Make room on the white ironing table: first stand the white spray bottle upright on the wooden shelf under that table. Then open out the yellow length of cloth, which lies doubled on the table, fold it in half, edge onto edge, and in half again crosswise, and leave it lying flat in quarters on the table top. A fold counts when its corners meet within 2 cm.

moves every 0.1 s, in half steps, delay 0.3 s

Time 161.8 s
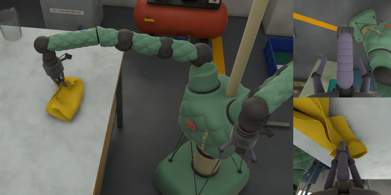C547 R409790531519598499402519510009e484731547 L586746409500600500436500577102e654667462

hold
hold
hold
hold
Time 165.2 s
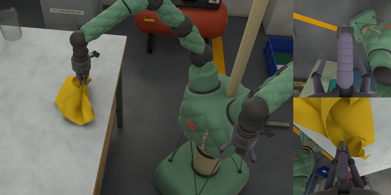C547 R436774523496600501401496510009e513685560 L586746409500600500436500577102e654667462

hold
hold
hold
hold
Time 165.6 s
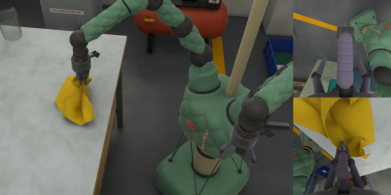C547 R436774523496600501401496510009e513685560 L586746409500600500436500577102e654667462

hold
hold
hold
hold
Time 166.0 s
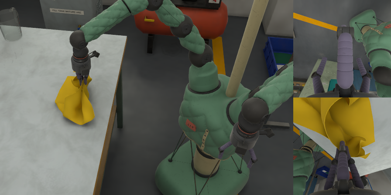C547 R436774523496600501401496510009e513685560 L586746409500600500436500577102e654667462

hold
hold
R516500497501500506500
R528502495500500512500
